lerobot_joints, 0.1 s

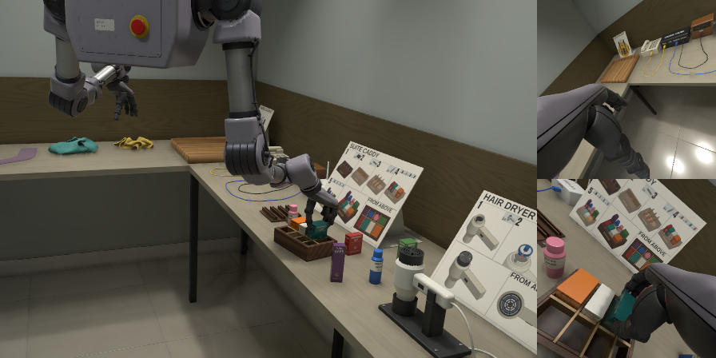R joints -10 9 82 -19 -45 52, 396 -386 89, 0 4 -100, 79 -61 -2, 45, tips 15 16 124, 23 76 125, 5 75 125, -12 43 56, -28 40 51. L joints 23 23 87 24 -73 -1, 592 425 327, 0 0 -100, -100 0 0, 96, tips 15 12 123, 26 -105 124, 5 -106 125, -16 -106 122, -40 -102 103. Torso joints 678. Base. Camera -1123 -677 668, 92 28 -28, 31 -95 5
{"right_j1.pos": -10.0, "right_j2.pos": 8.7, "right_j3.pos": 82.4, "right_j4.pos": -18.7, "right_j5.pos": -45.0, "right_j6.pos": 52.0, "right_grip.pos": 47, "right_thumb_x.pos": 15.4, "right_thumb_y.pos": 15.7, "right_thumb_z.pos": 124.2, "right_index_x.pos": 23.1, "right_index_y.pos": 75.9, "right_index_z.pos": 125.4, "right_middle_x.pos": 5.0, "right_middle_y.pos": 75.5, "right_middle_z.pos": 125.3, "right_ring_x.pos": -11.8, "right_ring_y.pos": 43.0, "right_ring_z.pos": 55.7, "right_little_x.pos": -27.8, "right_little_y.pos": 40.5, "right_little_z.pos": 51.1, "left_j1.pos": 22.7, "left_j2.pos": 23.4, "left_j3.pos": 87.5, "left_j4.pos": 23.6, "left_j5.pos": -73.4, "left_j6.pos": -1.0, "left_grip.pos": 100, "left_thumb_x.pos": 15.0, "left_thumb_y.pos": 12.0, "left_thumb_z.pos": 123.1, "left_index_x.pos": 25.9, "left_index_y.pos": -105.4, "left_index_z.pos": 124.4, "left_middle_x.pos": 5.0, "left_middle_y.pos": -106.2, "left_middle_z.pos": 125.3, "left_ring_x.pos": -16.1, "left_ring_y.pos": -106.3, "left_ring_z.pos": 121.7, "left_little_x.pos": -39.7, "left_little_y.pos": -102.0, "left_little_z.pos": 103.2, "t1.pos": 677.8, "forward.pos": 0.0, "left.pos": 0.0, "turn_left.pos": 0.0}

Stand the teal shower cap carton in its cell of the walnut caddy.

{"right_j1.pos": -9.1, "right_j2.pos": 7.3, "right_j3.pos": 78.1, "right_j4.pos": -23.6, "right_j5.pos": -42.1, "right_j6.pos": 54.6, "right_grip.pos": 32, "right_thumb_x.pos": 19.4, "right_thumb_y.pos": 52.9, "right_thumb_z.pos": 113.1, "right_index_x.pos": 22.1, "right_index_y.pos": 57.9, "right_index_z.pos": 121.4, "right_middle_x.pos": 5.0, "right_middle_y.pos": 56.6, "right_middle_z.pos": 119.1, "right_ring_x.pos": -11.7, "right_ring_y.pos": 43.1, "right_ring_z.pos": 55.7, "right_little_x.pos": -27.6, "right_little_y.pos": 40.6, "right_little_z.pos": 51.1, "left_j1.pos": 22.7, "left_j2.pos": 23.4, "left_j3.pos": 87.5, "left_j4.pos": 23.7, "left_j5.pos": -73.4, "left_j6.pos": -1.0, "left_grip.pos": 100, "left_thumb_x.pos": 15.0, "left_thumb_y.pos": 12.0, "left_thumb_z.pos": 123.1, "left_index_x.pos": 25.9, "left_index_y.pos": -105.4, "left_index_z.pos": 124.4, "left_middle_x.pos": 5.0, "left_middle_y.pos": -106.2, "left_middle_z.pos": 125.3, "left_ring_x.pos": -16.1, "left_ring_y.pos": -106.3, "left_ring_z.pos": 121.7, "left_little_x.pos": -39.7, "left_little_y.pos": -102.0, "left_little_z.pos": 103.2, "t1.pos": 677.8, "forward.pos": 0.0, "left.pos": 0.0, "turn_left.pos": 0.0}
